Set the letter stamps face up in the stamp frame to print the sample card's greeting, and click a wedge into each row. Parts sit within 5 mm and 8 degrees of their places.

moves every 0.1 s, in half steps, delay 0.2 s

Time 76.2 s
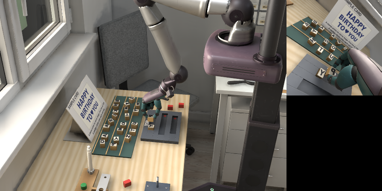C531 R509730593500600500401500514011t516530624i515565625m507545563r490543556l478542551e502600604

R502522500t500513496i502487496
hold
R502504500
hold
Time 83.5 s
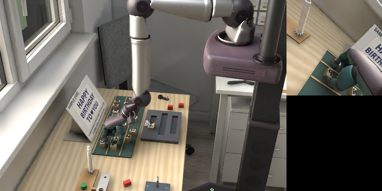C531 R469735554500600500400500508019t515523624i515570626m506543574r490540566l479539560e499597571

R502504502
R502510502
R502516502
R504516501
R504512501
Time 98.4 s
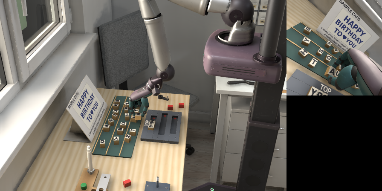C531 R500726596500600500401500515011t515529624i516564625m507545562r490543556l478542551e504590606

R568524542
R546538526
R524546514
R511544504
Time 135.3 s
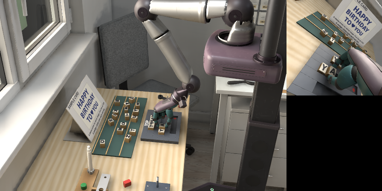C531 R521736585500600500401500515011t515529624i515565625m507545563r490543556l478542551e504613608

R500506500
R500508498
R501510496
R501510494
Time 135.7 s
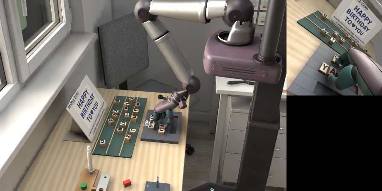C531 R521737585500600500401500515011t515529624i515565625m507545563r490543556l478542551e504614608

R503508494
hold
R502502498
hold
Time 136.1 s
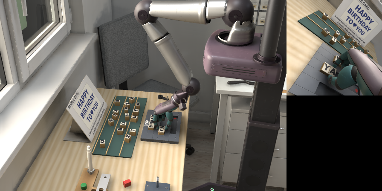C531 R521738584500600500401500515011t515529624i515565625m507545563r490543556l478542551e504616607

hold
Rt501507498i501493498
Rt501500500i501500500
Rt500498500i500502500
Rt500497500i500503500
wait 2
Rt500498500m500499504r500499502l500500502
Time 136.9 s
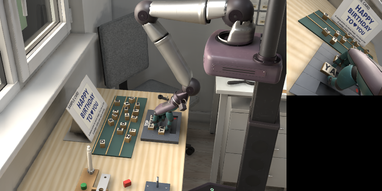C531 R521738584500600500401500515016t515526624i515568625m507545563r490543556l478542551e504616607

Ri500501500m500500506r500498506l501498505
Rm500500506r500498504l500499503
Rm500500506r500498506l501498505
Rm500500502r500499505l500499504
Rm500500502r500499505
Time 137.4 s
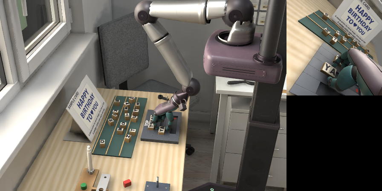C531 R521738584500600500401500515018t515525624i515570625m507544569r490541560l478540555e504616607

Rm500500502r500500502
R502496500r500500501l501500501
R502488500
R502476500m499500502
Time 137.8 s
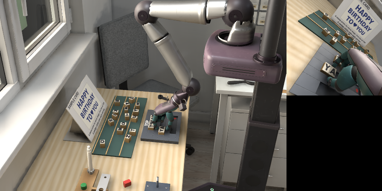C531 R521738584500600500401500515018t515524624i515570625m507544572r490540565l478539559e504616607

R500462502
R490456498
R473454491
R460462485500492500500
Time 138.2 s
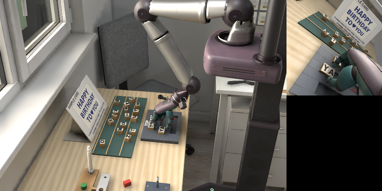C531 R521735584500600500401500515018t515524624i515570625m506544574r490540566l479539559e504611607

R452474482500478500500
R452486482500464500500
R450494481500456500500
R453498480500452500500
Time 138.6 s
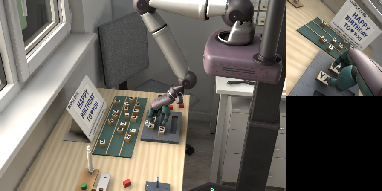C531 R515729582500600500400500509018t515524624i515570625m506544574r490540566l479539559e502602604

R451500479500452500500
R453500480500452500500
R452500482500452500500
R452498482500452500500
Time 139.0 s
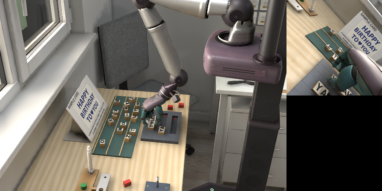C531 R506729578500600500402500480018t515524624i515570625m506544574r490540566l479539559e502597600

R452498482500452500500
R452496482498452500500
R452498482498452500500
R452498484500452500500
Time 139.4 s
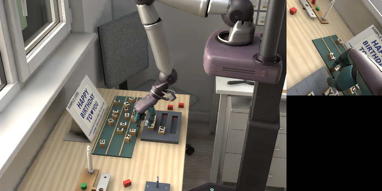C531 R499729575500600500409500458018t515524624i515570625m506544574r490540566l479539559e502593599

R452498484500450500500
R450498483500450500500
R452498482500450500500
R452498484500452502500
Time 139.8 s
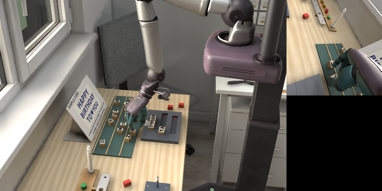C531 R491729572500600500423500436018t515524624i515570625m506544574r490540566l479539559e503590600

R450496483500452502500
R450496483500452502500
R450496483500452500500
R452498484500452500500
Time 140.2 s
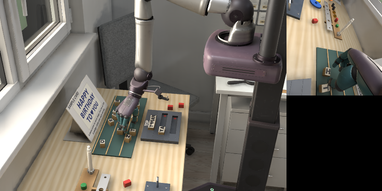C531 R483729569500600500443500418018t515524624i515570625m506544574r490540566l479539559e503590602

R452498484500452500500
R454498484500452500500
R454498482500450500500
R454498482500450500500
